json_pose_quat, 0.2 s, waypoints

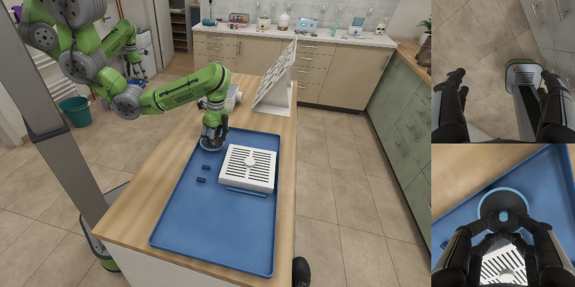R 342 -452 48, 0 0 -100, 100 9 0, 13, tips 19 -13 147, 18 16 147, -18 5 146, -18 -6 146. L 373 267 56, 0 0 -100, 0 -100 0, 126, tips 18 74 147, 18 -74 147, -18 -74 147, -18 74 147. Base. Camera -90 -942 581, 51 58 -64, 76 -65 1
{"right": {"position": [0.342, -0.452, 0.048], "rotation": [0.002, 0.674, 0.739, 0.000], "gripper": 0.013, "thumb": [0.019, -0.013, 0.147], "index": [0.018, 0.016, 0.147], "middle": [-0.018, 0.005, 0.146], "ring": [-0.018, -0.006, 0.146]}, "left": {"position": [0.373, 0.267, 0.056], "rotation": [0.001, -1.000, 0.000, 0.001], "gripper": 0.126, "thumb": [0.018, 0.074, 0.147], "index": [0.018, -0.074, 0.147], "middle": [-0.018, -0.074, 0.147], "ring": [-0.018, 0.074, 0.147]}, "base": [0.000, 0.000, 0.000]}

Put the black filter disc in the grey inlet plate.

{"right": {"position": [0.370, -0.424, 0.084], "rotation": [0.000, 0.677, 0.736, 0.000], "gripper": 0.000, "thumb": [0.019, -0.004, 0.143], "index": [0.018, 0.003, 0.142], "middle": [-0.018, -0.005, 0.141], "ring": [-0.018, 0.003, 0.141]}, "left": {"rotation": [0.000, -1.000, 0.000, 0.000]}}
